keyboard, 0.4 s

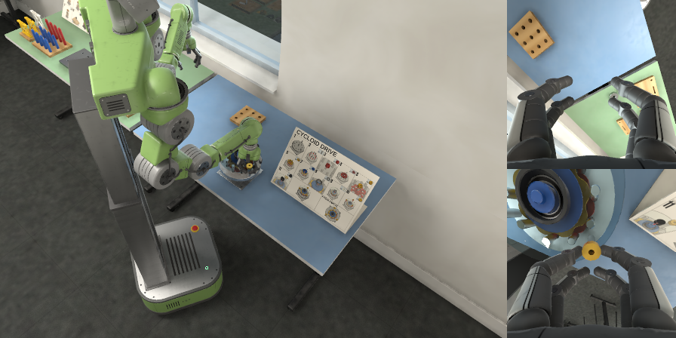R 28 1320 1059, -1 100 -1, 99 0 -16, 21, tips 18 -18 146, 18 19 146, -18 11 144, -18 -10 144. L -269 1112 1521, 1 100 0, -96 1 -28, 56, tips 19 36 146, 18 -36 146, -18 -36 146, -18 36 146. Base. Camera 1462, 3 78 63, 100 -4 0

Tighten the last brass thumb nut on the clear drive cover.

R> a12 w7 e45 x16 thumb 0 9 -5 index 0 -14 -8 middle 0 -11 -6 ring 0 12 -6
